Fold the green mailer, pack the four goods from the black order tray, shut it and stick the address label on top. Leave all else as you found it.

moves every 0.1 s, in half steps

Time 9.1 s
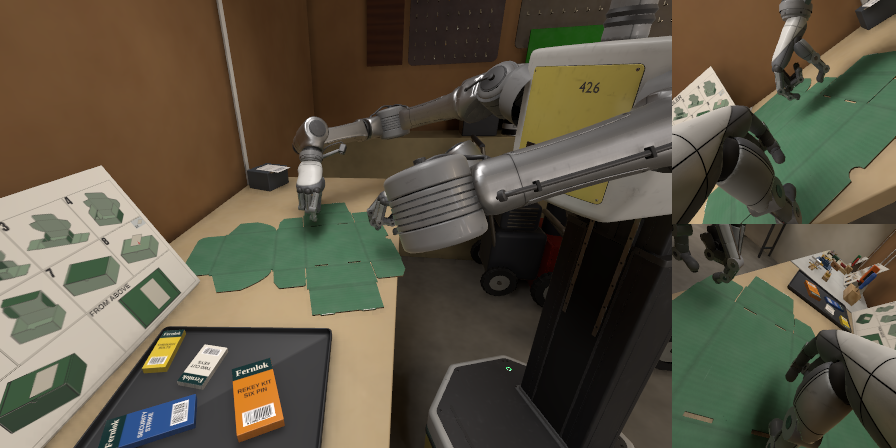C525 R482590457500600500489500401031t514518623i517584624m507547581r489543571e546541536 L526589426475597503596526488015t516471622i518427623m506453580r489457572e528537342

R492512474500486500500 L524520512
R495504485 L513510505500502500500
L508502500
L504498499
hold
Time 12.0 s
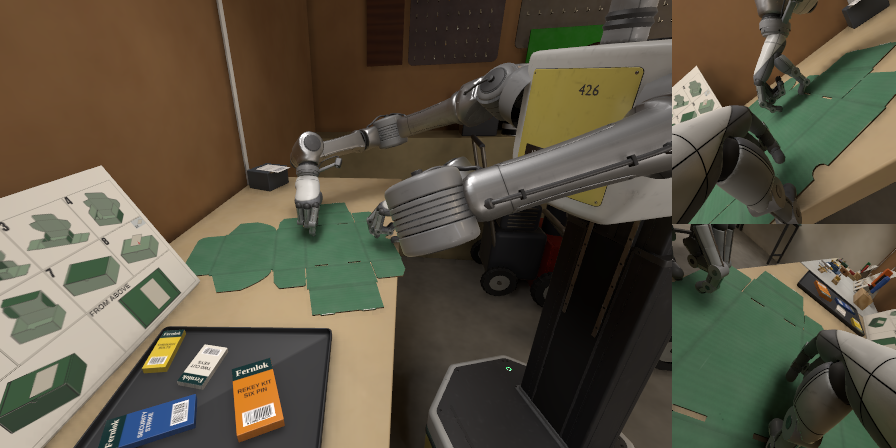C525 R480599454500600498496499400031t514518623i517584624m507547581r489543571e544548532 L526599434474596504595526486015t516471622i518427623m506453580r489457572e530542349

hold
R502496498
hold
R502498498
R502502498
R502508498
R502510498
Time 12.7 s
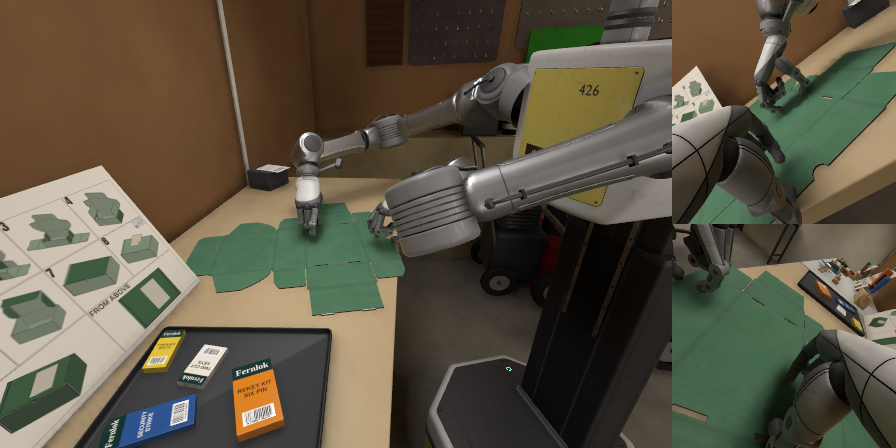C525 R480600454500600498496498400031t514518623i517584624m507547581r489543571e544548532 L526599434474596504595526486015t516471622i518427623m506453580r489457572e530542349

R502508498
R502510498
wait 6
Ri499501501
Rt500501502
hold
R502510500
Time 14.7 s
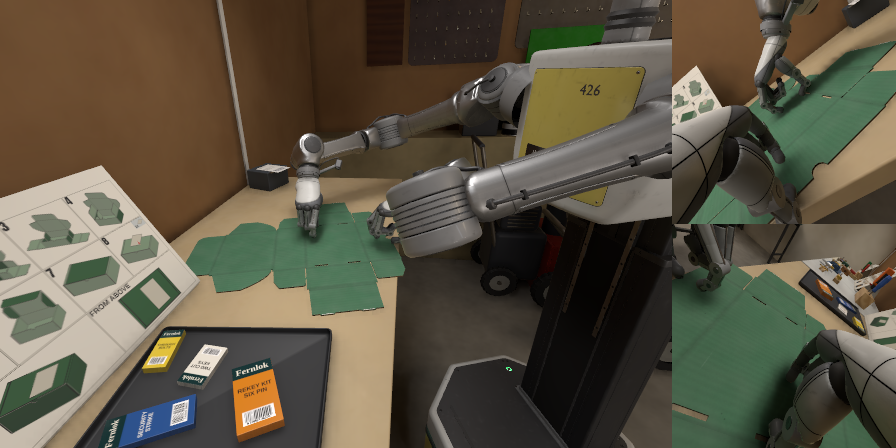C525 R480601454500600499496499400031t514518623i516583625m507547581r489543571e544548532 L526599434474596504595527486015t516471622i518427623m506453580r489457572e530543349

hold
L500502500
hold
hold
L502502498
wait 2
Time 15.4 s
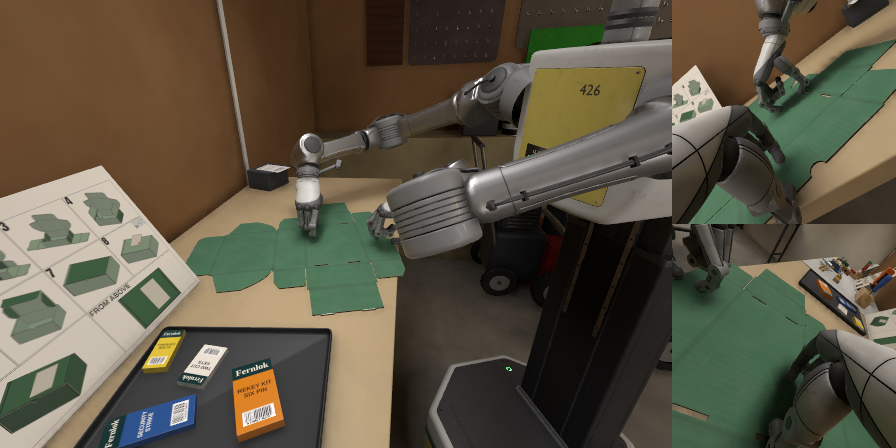C525 R480601454500600499496499400031t514518623i516584624m507547581r489543571e544548532 L527600434474596504595526486014t516471622i518427623m506453580r489457572e530543349

hold
Lt500501501
Rt500501501 L504500499
L508502500
L508502500
L508500500
L508500500t500503501
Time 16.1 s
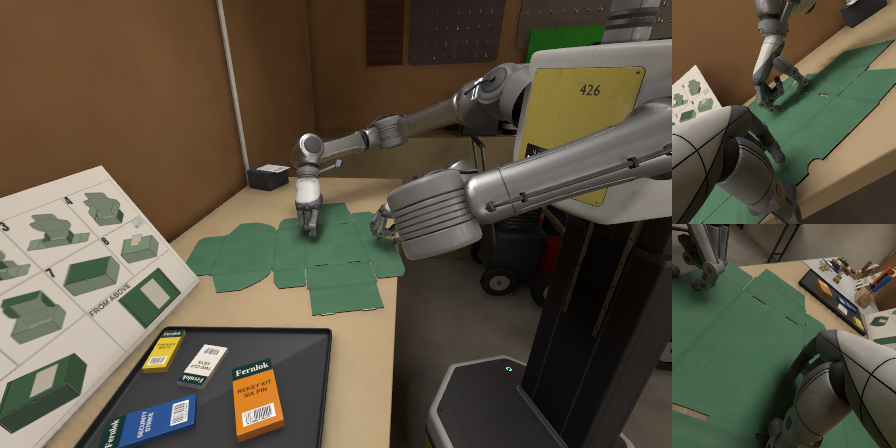C525 R480601454500600499496499400031t514518623i516584624m507547581r489543571e544548532 L528600434474596504595526486014t516471622i518427623m506453580r489457572e530544349

hold
L502500498
Lt500500499
Lt500499500
L500500498
L500502498
hold
R502510498
Lt500501500
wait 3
Rt500501502 L498500498
hold
Ri501501501 L497502497
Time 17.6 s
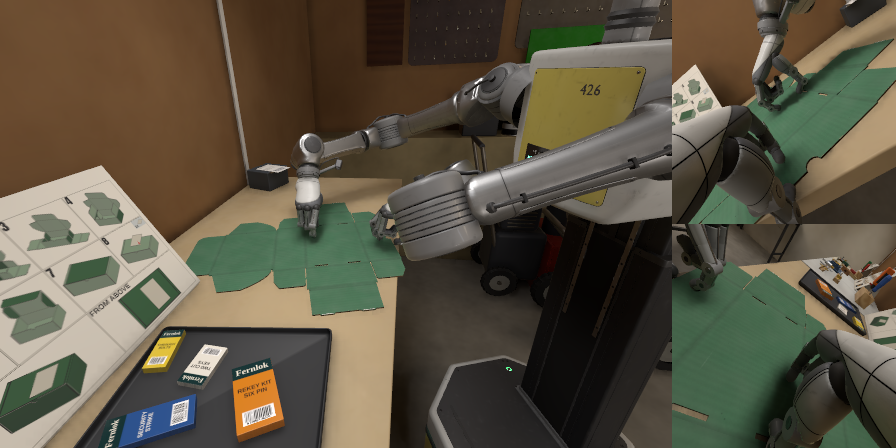C525 R480601454500600499496499400031t514518623i516584624m507547581r489543571e544548532 L528601434474596504595526486015t516471622i518427623m506453580r489457572e530544349

L497502497t500501501
L495500497
Rt500501501
R502510500 L495502497
Ri499500500 Lt500498500
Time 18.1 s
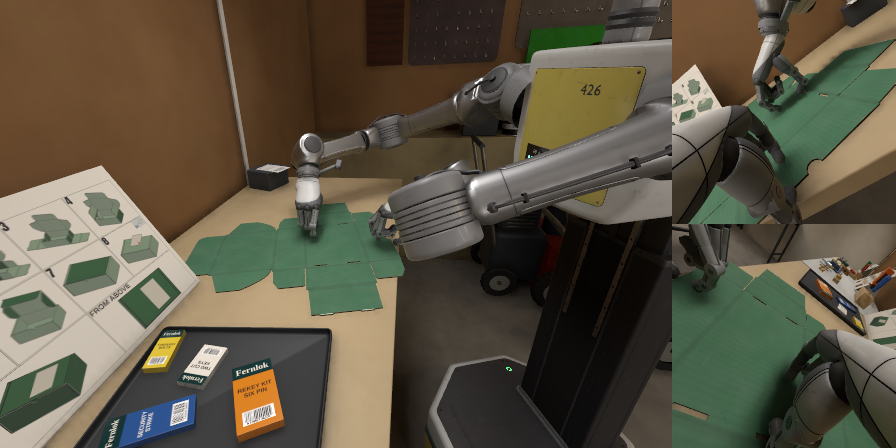C525 R480600454500600499496499400031t514518623i517585625m507547581r489543571e544548532 L527600434474597504596526486017t516474622i518427623m506453580r489457572e530544349

L494502499
R502510498t500500501
Lt501496500
Ri500499500 L497502497t501495500
Lt501494500
hold
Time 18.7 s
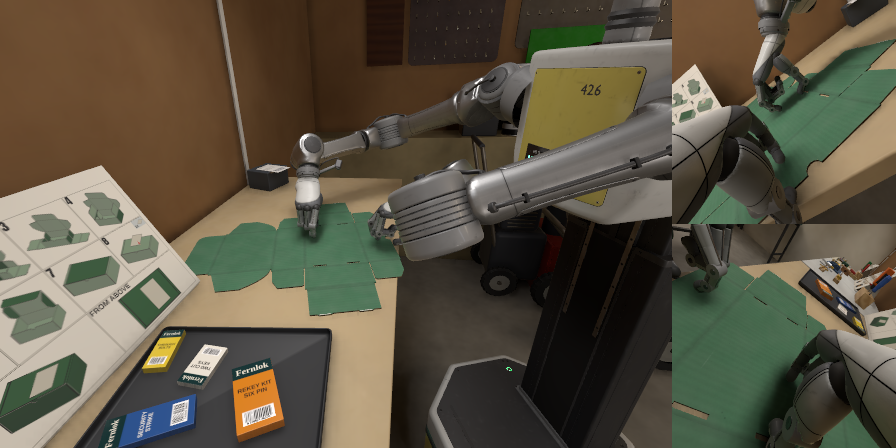C525 R480601454500600499496499400031t514518623i516584625m507547581r489543571e544549532 L527600434474597504596526486018t516474623i518427623m506453580r489457572e530544349

Lt501493499
hold
Lt501493499
Rt500500501 L498500500t501493499
Lt501493499
hold
L496500499
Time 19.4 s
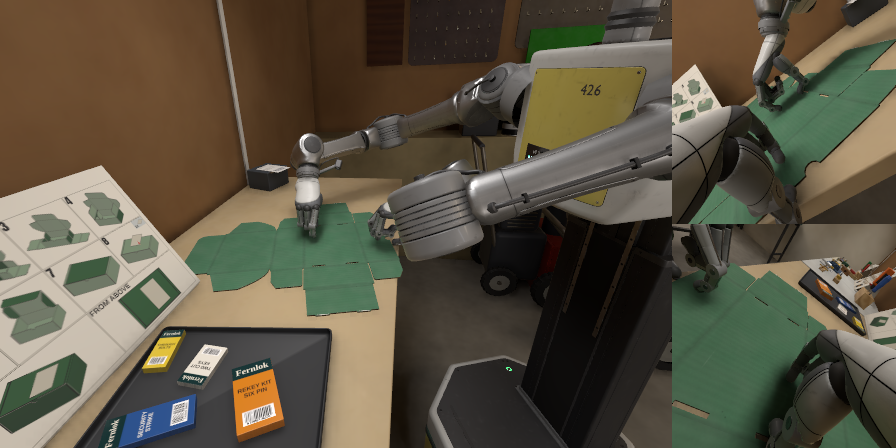C525 R480601454500600499496499400031t514518623i516583625m507547581r489543571e544549532 L527600434474597504596526486016t516472623i518427623m506453580r489457572e530544349

Lt501493498
L494500499t501493498
hold
Rt500499501 L496500499
hold
hold
Ri501501500
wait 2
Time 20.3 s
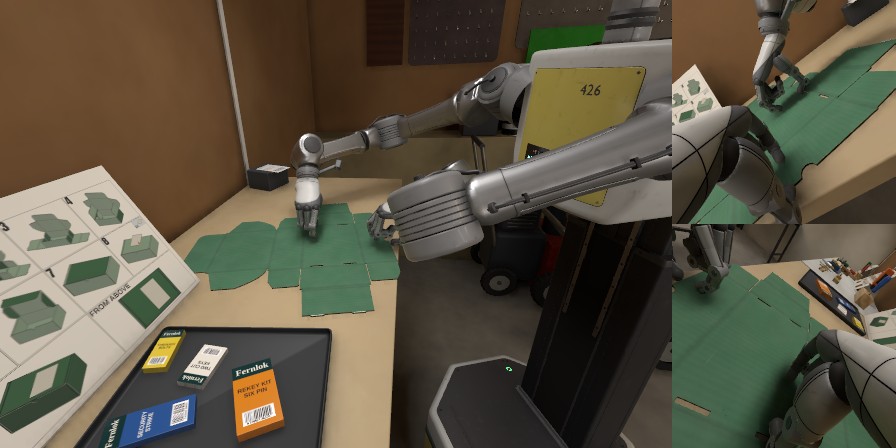C525 R480601454500600499496499400031t514518623i517583624m507547581r489543571e544549532 L526601434474596504595526486015t516471622i518427623m506453580r489457572e530544348

R504510501
Rt500498501
Ri499500500
L498500500t501494498
hold
L498500500
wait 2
L498498500t501495499
L498496500
Rt500498502i500501501 L498494500
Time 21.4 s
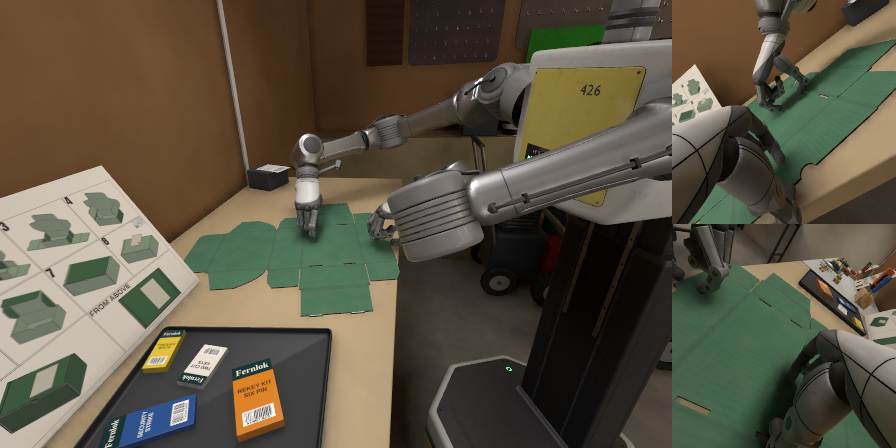C525 R480601454500600499496499400031t514518623i516584624m507547581r489543571e544549531 L526601434474596504595526486014t516471622i518427623m506453580r489457572e530544348

L498492500t501495499
L498492500
L498492498
L498490498t501496499
L500490498t500503501
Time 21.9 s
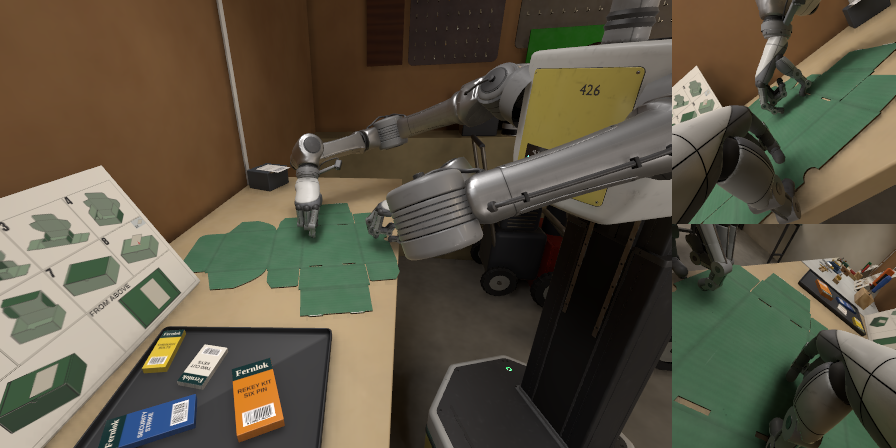C525 R480601454500600499496499400031t514518623i516584624m507547581r489543571e544549532 L526599434474596504595526486010t517466621i518427623m506453580r489457572e530543348

L500490500t499504501
L498490500t499504501
L498490500
L498490500
L496490499
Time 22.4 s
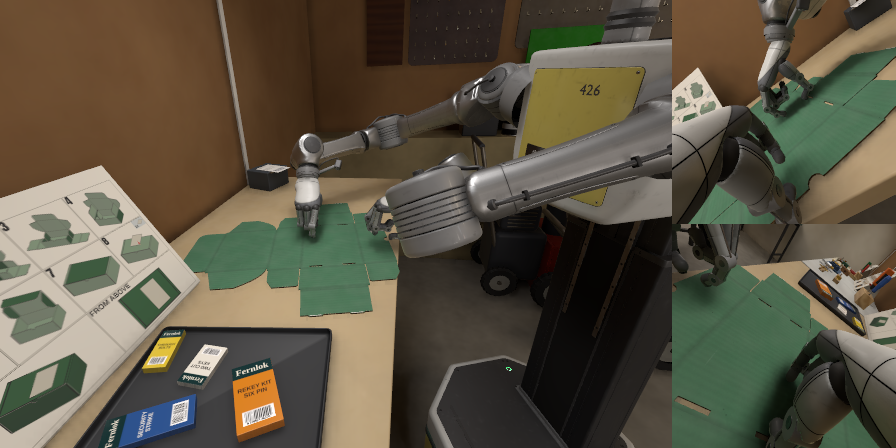C525 R480601454500600499496499400031t514518623i516584624m507547581r489543571e544549532 L525597434474596504595526486014t516471622i518427623m506453580r489457572e530542348

L496490499
L496490499
L496488499
L496490499
Rt499497502 L496490499
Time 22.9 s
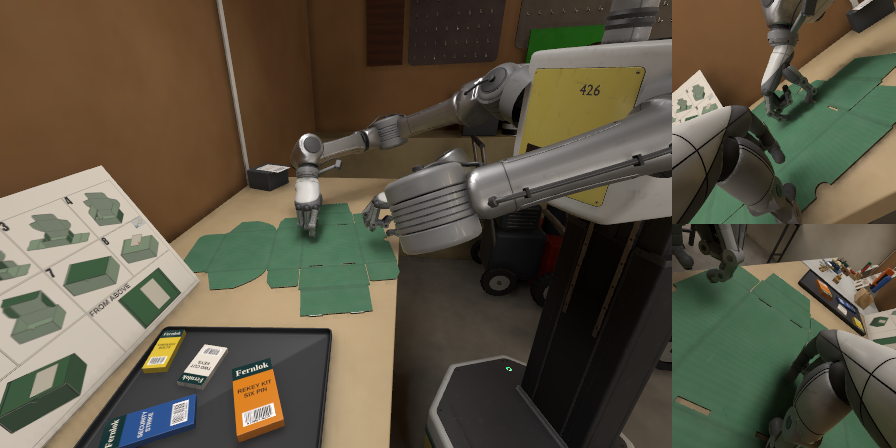C525 R480601454500600499496499400031t514518623i516584624m507547581r489543571e544549532 L523594434474596504595526486014t516471622i518427623m506453580r489457572e529540347

L497492497
L498494498
hold
L500498500
hold
hold
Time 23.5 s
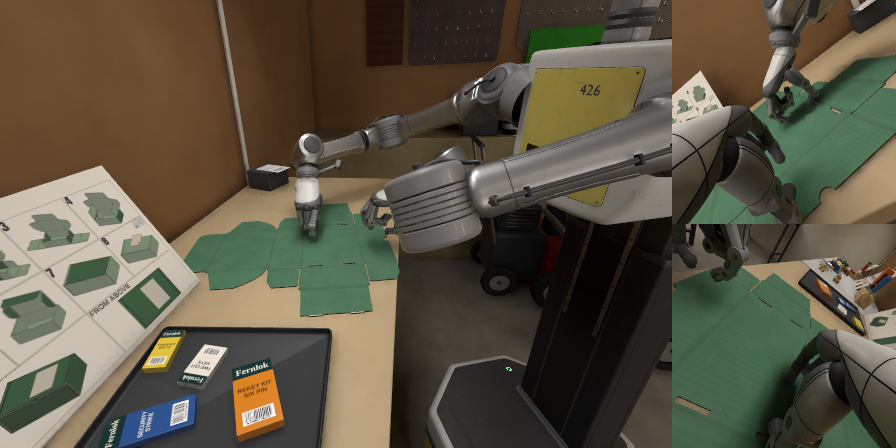C525 R480601454500600499496499400031t514518623i516584625m507547581r489543571e544548532 L522593434474596504595526486015t516471622i518427623m506453580r489457572e529540347

hold
L507502497501498504500
L513504497501496506500
L519506496500494508500
Ri500501500 L523508497501494513500
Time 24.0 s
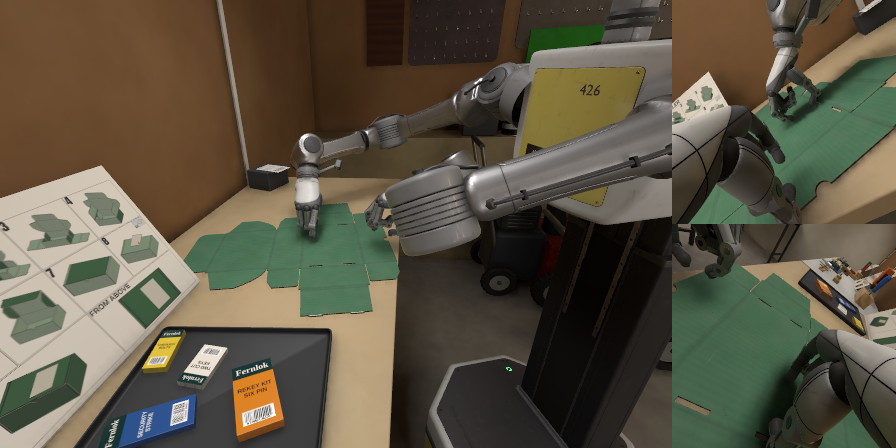C525 R480601454500600499496499400031t514518623i516584625m507547581r489543571e544548532 L525594434469595504594532489015t516471622i518427623m506453580r489457572e530542349

L521510497501494513500
Rt499497501 L519512498502494511500
L511518496e505510513
L504520499
L502514498
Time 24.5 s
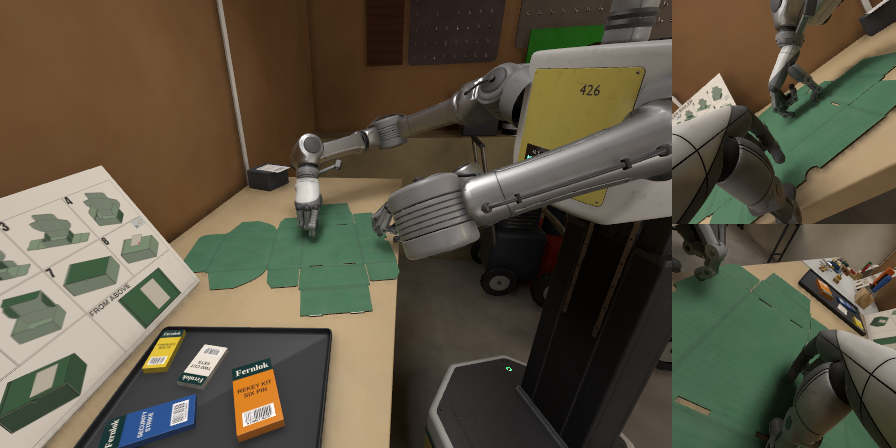C525 R480601454500600499496499400031t514518623i516584624m507547581r489543571e544549531 L528598433463593503592538493015t516471622i518427623m506453580r489457572e531546353

L502508498
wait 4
L502500498
hold
Ri500500501
L500500500
hold
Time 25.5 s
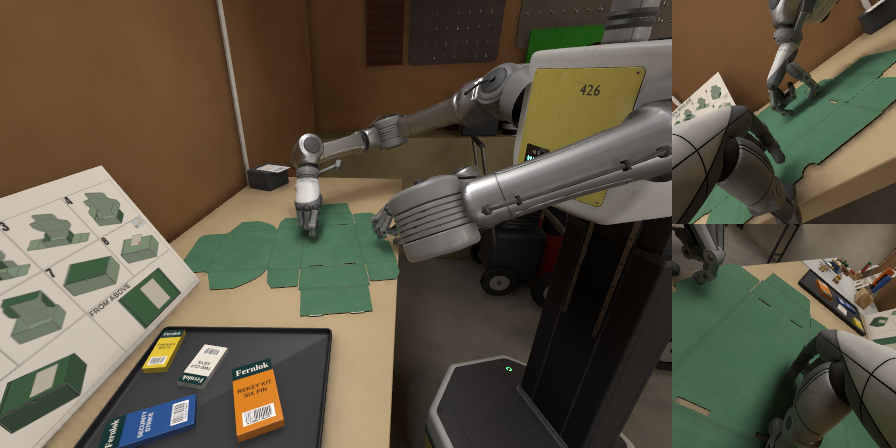C525 R480601454500600499496499400031t514518623i516584625m507547581r489543571e544549532 L528599433463593503592537493015t516471622i518427623m506453580r489457572e532547353

L502500498
L502500498
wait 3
L500500498
Rt499498502i500501500 L498500500
L496500499
L496498499
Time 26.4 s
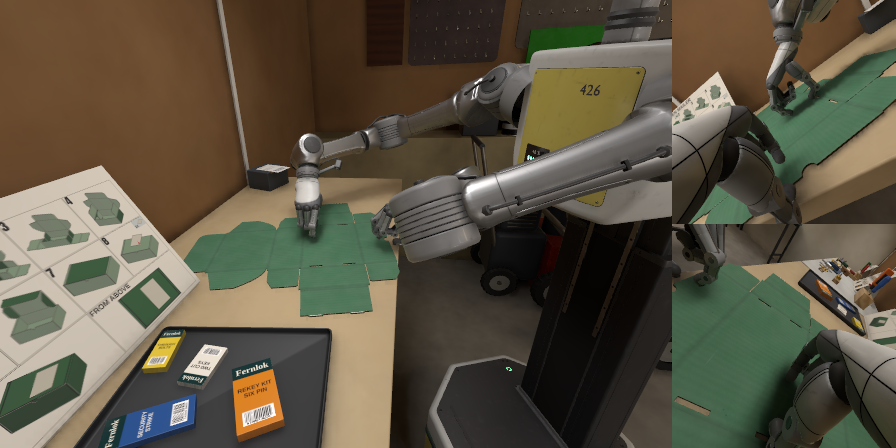C525 R480601454500600499496499400031t514518623i516584625m507547581r489543571e544549532 L528600433463593503592537493015t516471622i518427623m506453580r489457572e532547353

L497498497
L497500497
L496500499
L498500500
L498500500
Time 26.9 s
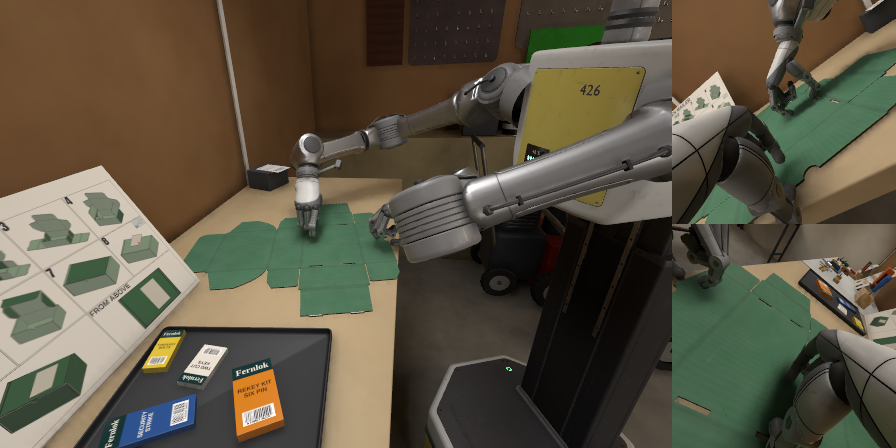C525 R480601454500600499496499400031t514518623i516584624m507547581r489543571e544548532 L526600433463593503592537493015t516471622i518427623m506453580r489457572e531547352

L496500499
hold
Ri500499500 L500500498
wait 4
L498500498
L496500499
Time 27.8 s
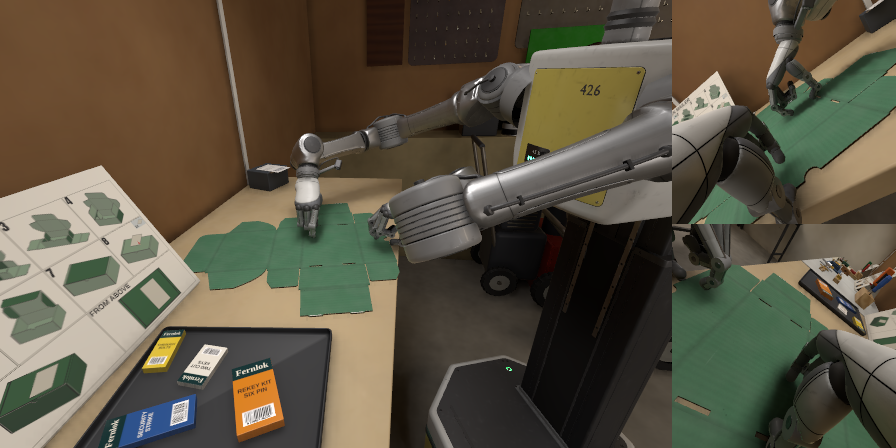C525 R480601454500600499496499400031t514518623i516584624m507547581r489543571e544548531 L525600433463593503593537493015t516472622i518427623m506453580r489457572e531547352

L496500499
L497500497
hold
Rt499497501 Lt500498501
L500500500
hold
Ri500501500
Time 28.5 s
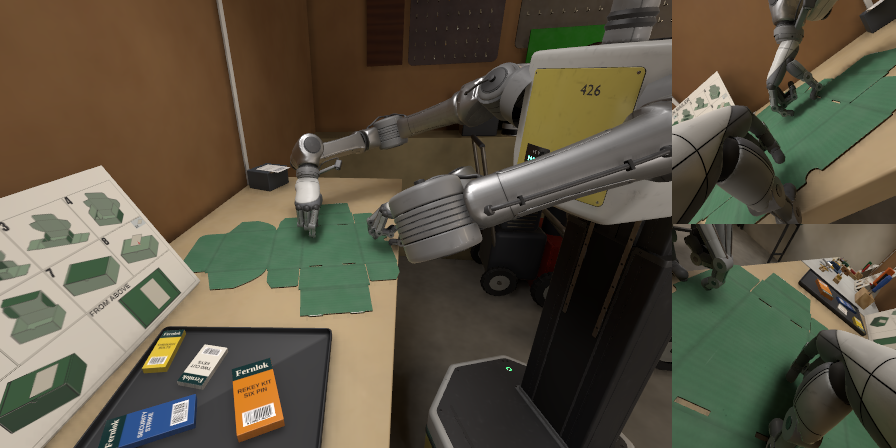C525 R480601454500600499496499400031t514518623i516583624m507547581r489543571e544549531 L525599433463593503593537493014t516471622i518427623m506453580r489457572e531546351

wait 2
L500500500498500500500
L502498500499500496500
L504500501500500492500
L506500501498500489500
L508500502498502489500t500501499
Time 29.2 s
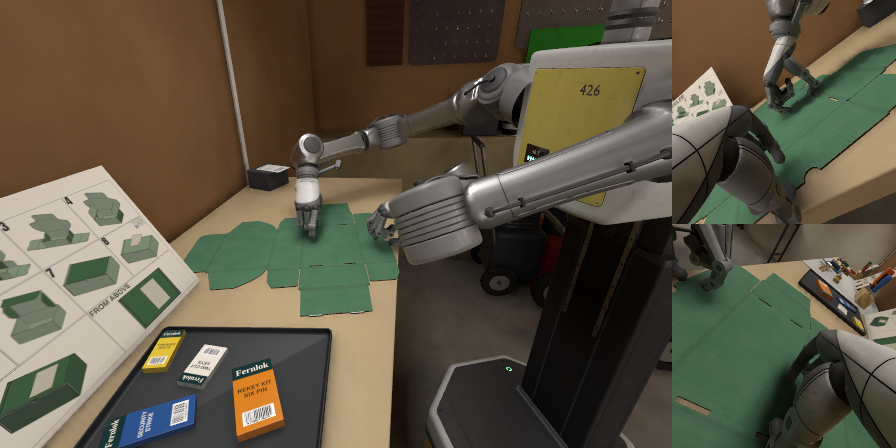C525 R480601454500600499496499400031t514518623i516583624m507547581r489543571e544549532 L526600433468595502595532492014t516470623i518427623m506453580r489457572e531547351

Ri501501501 L506500501500502490500
L504502499500502490500
Rt499498502 L504502499498504489500
Ri500501501 L504502499498502491500
L502502498499502496500
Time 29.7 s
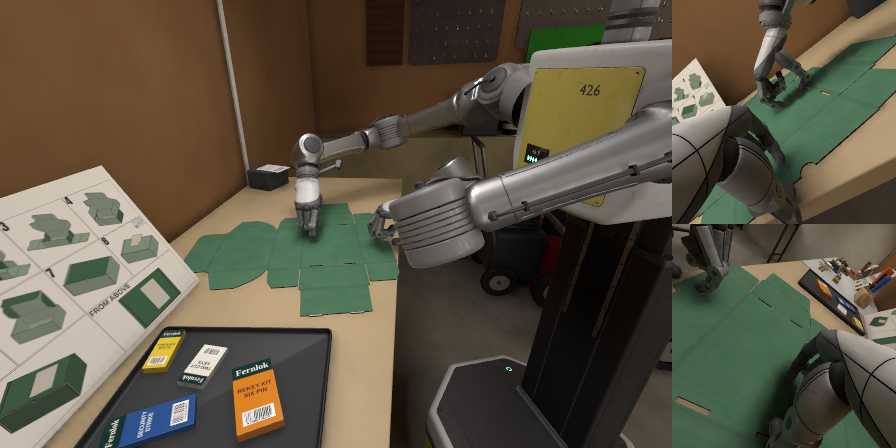C525 R480601454500600499496499400031t514518623i517584624m507547581r489543571e544549532 L527600434477597502597523490015t516471622i518427623m506453580r489457572e531547349

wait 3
Ri499500500
L502500500
L502502500
hold
L500502498
Ri500501500 L498502498t500500501
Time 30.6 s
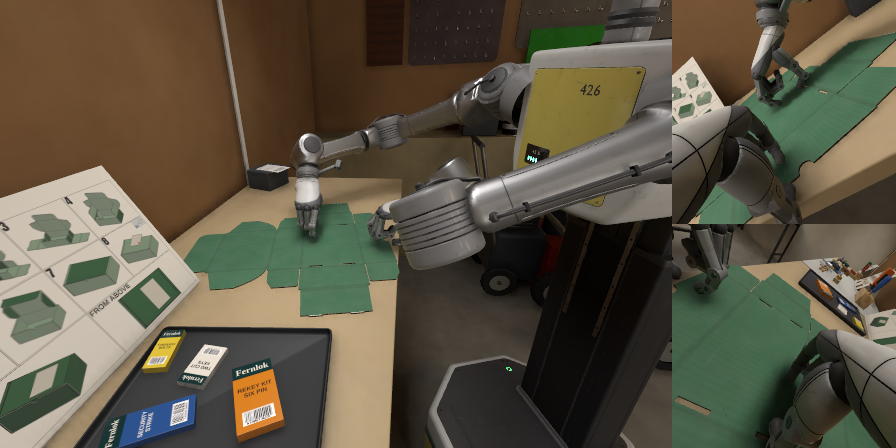C525 R480601454500600499496499400031t514518623i516584625m507547581r489543571e544549532 L527601434478598502597522489015t516471621i518427623m506453580r489457572e531547349

L496502499
L494500499
Lt500500501
L497502497
L495502497t500501501
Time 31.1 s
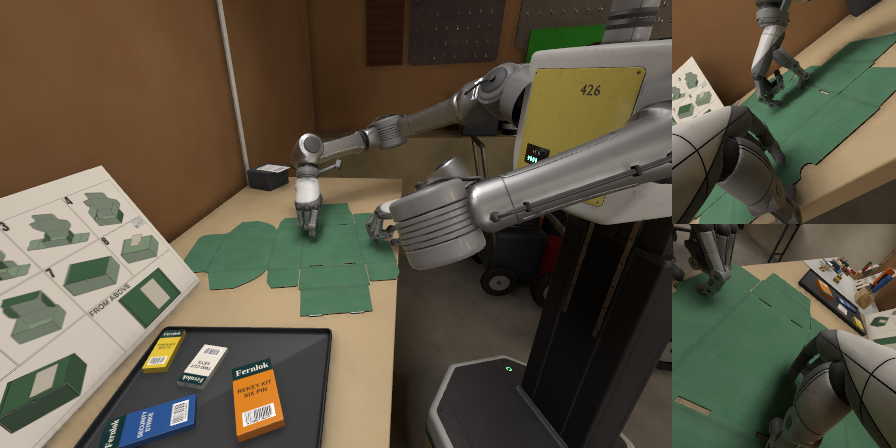C525 R480601454500600499496499400031t514519623i516584624m507547581r489543571e544548531 L526601434478598502597522489015t516471622i518427623m506453580r489457572e531546348

L494500499
Rt499497501 L494500499
L495502497
L495502497
L493502496t500498500
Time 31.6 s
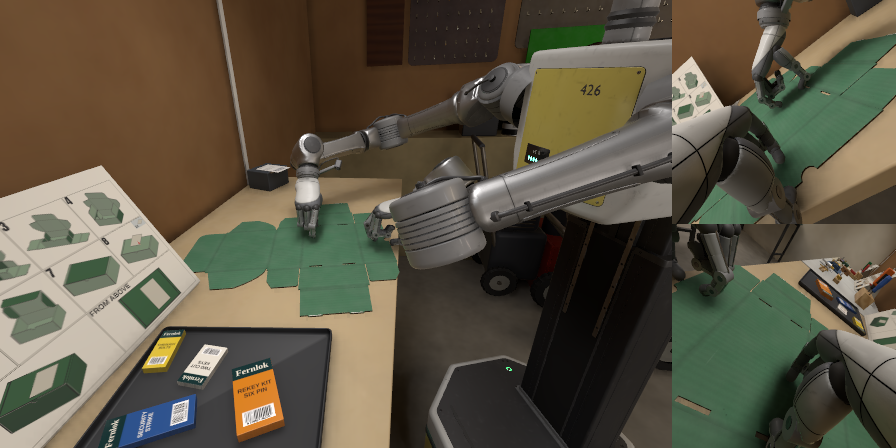C525 R480601454500600499496499400031t514518623i516584624m507547581r489543571e544549531 L525601434479598502597522489018t516474623i518427623m506453580r489457572e531546348

Lt501497500
L495500497t501496500
Ri500500501 Lt501495500
Lt501494499
Lt501493499
hold
Lt502492499
hold
Lt502491498
Rt500498501
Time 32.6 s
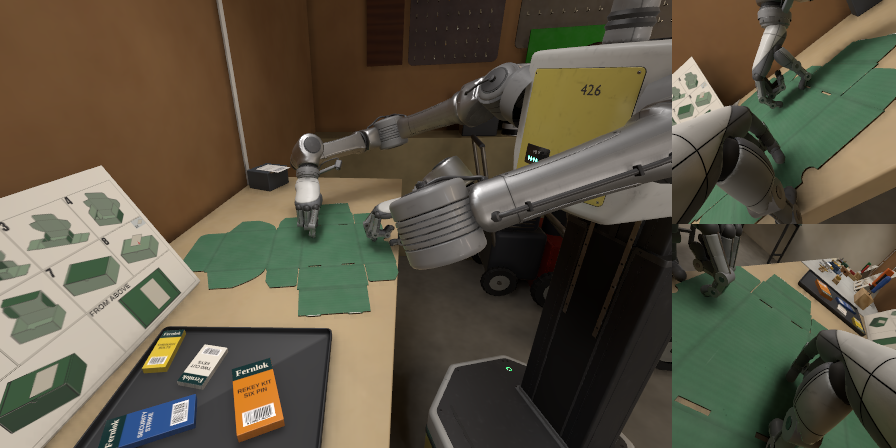C525 R480601454500600498496498400031t514518623i516583625m507547581r489543571e544549531 L525601434479598502597522489018t516474623i518427623m506453580r489457572e531546347

L496498499t502490498
Rt500499502 L496496499
Ri501500500 L494494499t502490498
L494492499
Rt500499501 L497490497
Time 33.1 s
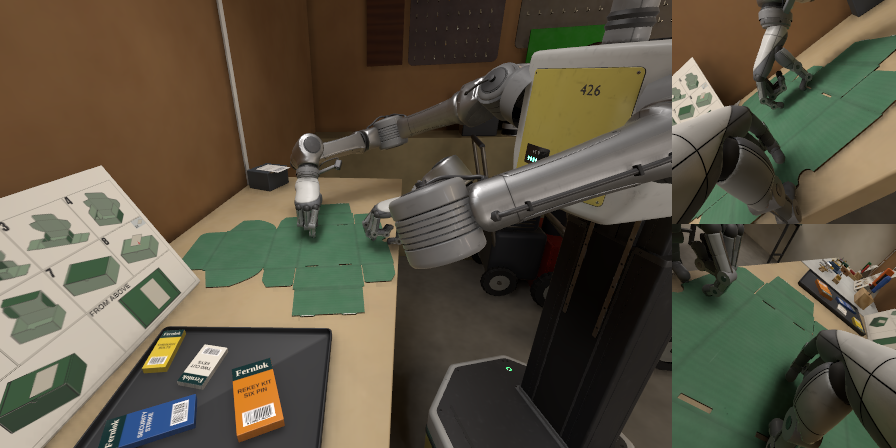C525 R480601454500600499496499400031t514518623i517583625m507547581r489543571e544549531 L524600434478598502597522489010t517466621i518427623m506453580r489457572e531545347

Ri500501500 L498492498t500501500
Lt499506501
Lt499507501
hold
Ri499500500
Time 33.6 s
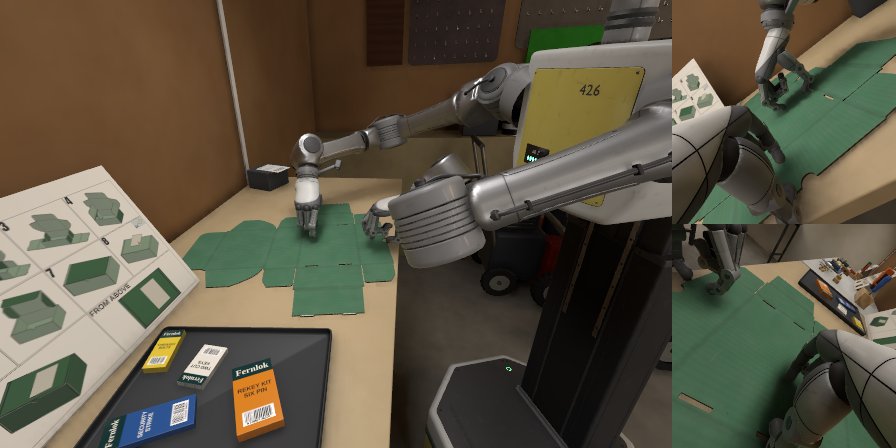C525 R480601454500600499496499400031t514518623i517584624m507547581r489543571e544549532 L524599433478598502597522489014t516471622i518427623m506453580r489457572e531545347

hold
hold
R506512499
R506514499502502500500t500500501
R504514499504502501500t500500502
R504514499504500499500i500501501
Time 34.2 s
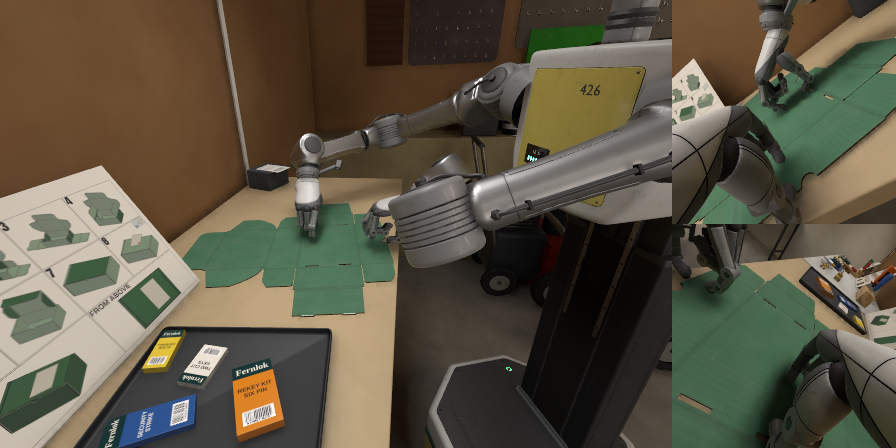C525 R480601454499600501496501400031t514518623i516583624m507547581r489543571e543548531 L524599433478598502597522489015t516471622i518427623m506453580r489457572e531545347

hold
R506516501
hold
hold
Rt500500501i500501502
hold
Ri500502502
hold
hold
Ri500502502
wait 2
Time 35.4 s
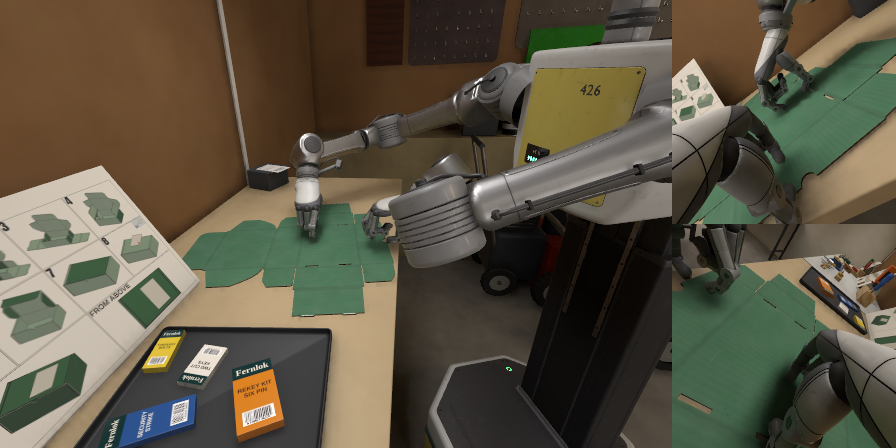C525 R480601454500600501496501400031t514518624i516583624m507547581r489543571e543548531 L524599433478598502597522489015t516471622i518427623m506453580r489457572e531545347

L503500505500498498500
L506500512
Rt500500501i500503502 L507500516502498500500
Rt500500501 L508500520502496500500
Rt500500501 L507500522
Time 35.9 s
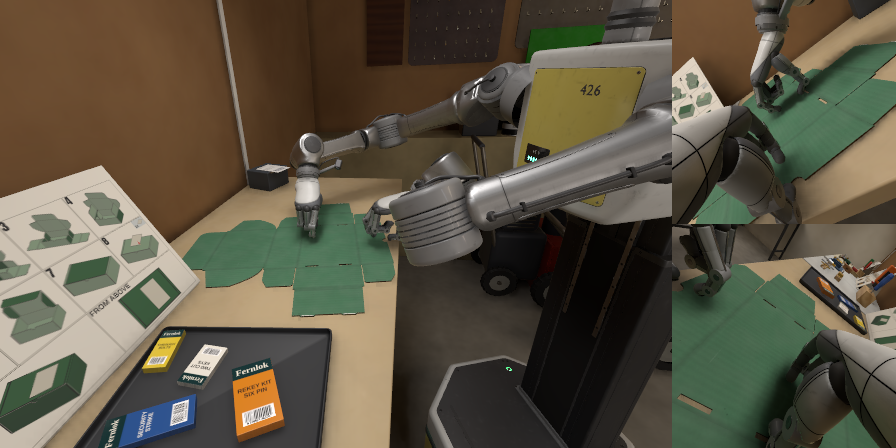C525 R480601454500600501496501400031t514518624i516583624m507547581r489543571e543548531 L525599438479598502597521492015t516471622i518427623m506453580r489457572e531547351

Rt500500499 L505500524e503498525
Rt500499500 L503502525
Rt500499500i500503503 L501504523500500500500
Rt500500501 L500504518
R504516501504500499500t500501500i500504503 L499502514
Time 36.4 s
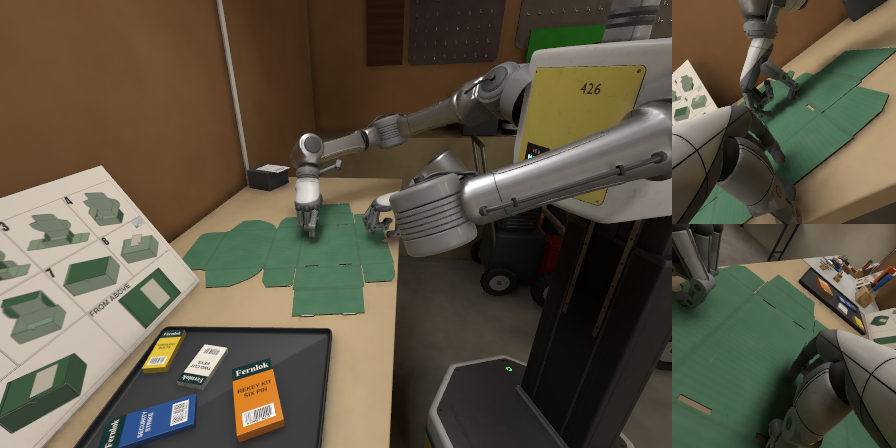C525 R480601454500600500495500400031t514517623i516583624m507547581r489543571e543548531 L525600443479598502597521492015t516471622i518427623m506453580r489457572e532547357

Rt500501500 L500504508
L502508502
R506518501
Ri500505502
Lt500501501
hold
Ri500506503
hold
Rt500499500 Lt500501501
L500500498
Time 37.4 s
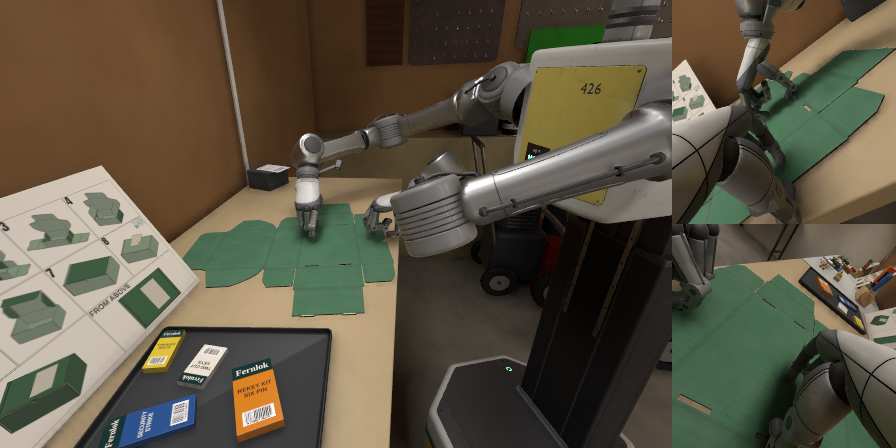C525 R480601454500600500495500400030t514518623i516583624m507547581r489543571e543548531 L525601445479598502597521492014t516471622i518427623m506453580r489457572e533548358

hold
Rt500499501 L498500498
Ri500507504 L497500497
L494500499t500501501
L494502499t500501501
L494502499
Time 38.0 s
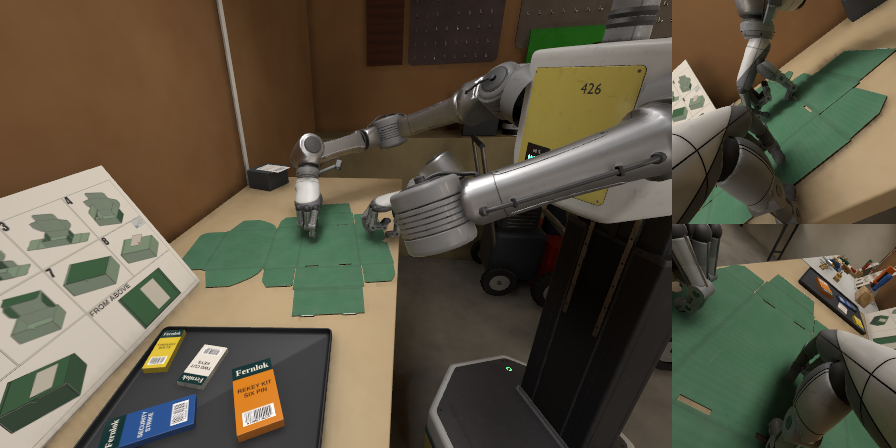C525 R480601454500600500495500400031t514518623i516583625m507547581r489543571e543548531 L524601445479598502597521492015t516472623i518427623m506453580r489457572e533548358

hold
L495500497
Ri500508503 L495502497
L493502496
L493502496t501497500
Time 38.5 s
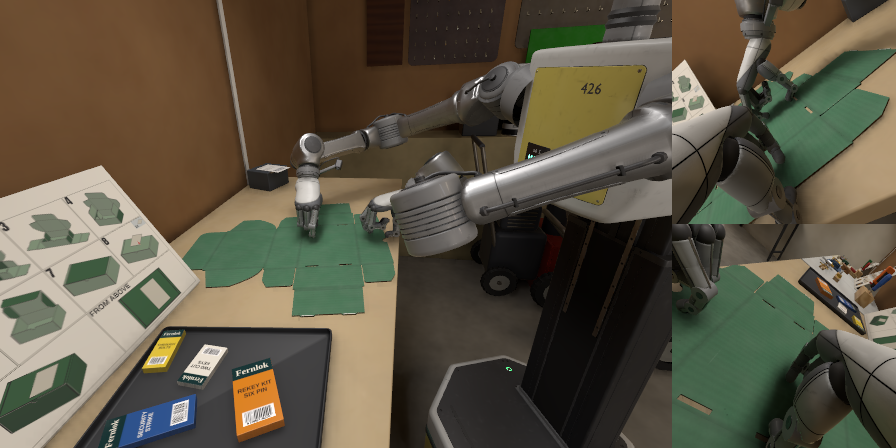C525 R480601454500600500495500400031t514518623i516583625m507547581r489543571e543548531 L523601445479598502597521492018t516474623i518427623m506453580r489457572e532548358

L493502496
R504516499 Lt501495499
Rt500498500 L495502497t501494499
L495500497t501493499
Ri499509502 Lt502492499
Lt502491499
Lt502490498
Lt502489498
Rt500501500 Lt502488498
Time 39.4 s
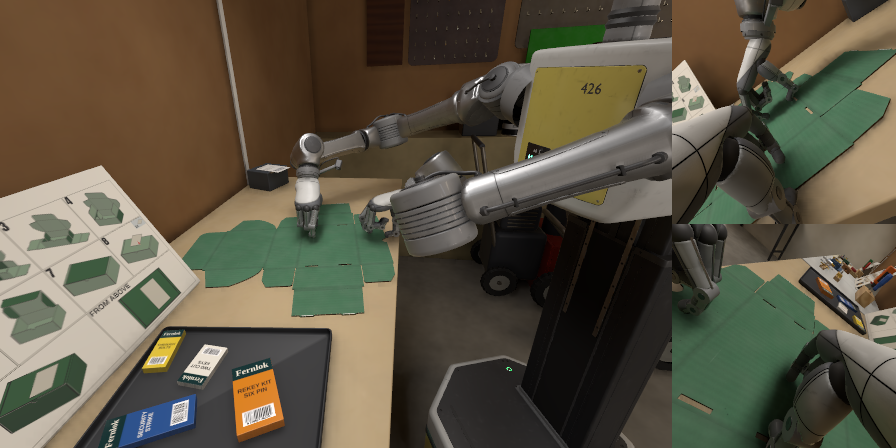C525 R480601454500600500495500400032t514517623i516583624m507547581r489543571e543548531 L523600445479598502597521492019t515475623i518427623m506453580r489457572e532547357

L495500497
R506516499 L495498497t502488497
L497498497t502488497
L497496497
Ri500504503
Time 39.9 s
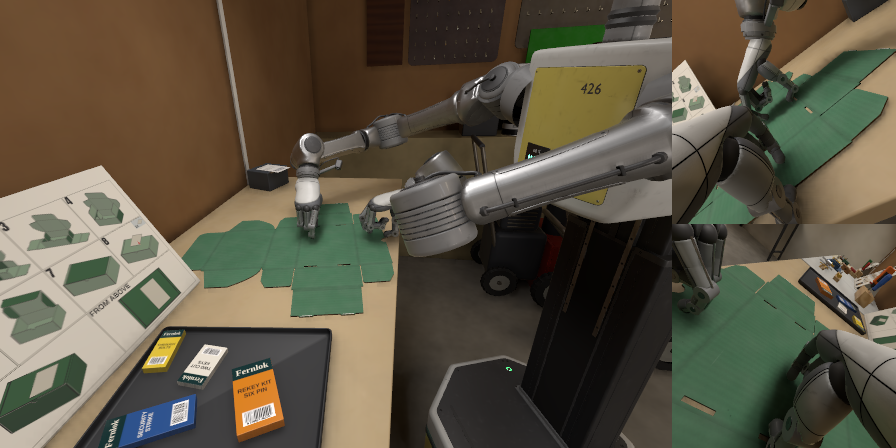C525 R480601454500600500495500400033t514518623i516586624m507547581r489543571e543548531 L523600445479598502597521492016t516472623i518427623m506453580r489457572e532547357

L497494497t502489497
Ri500503503
R506518501i501503502 L496494499t502489497
L496492499
Ri501502502 L496492499
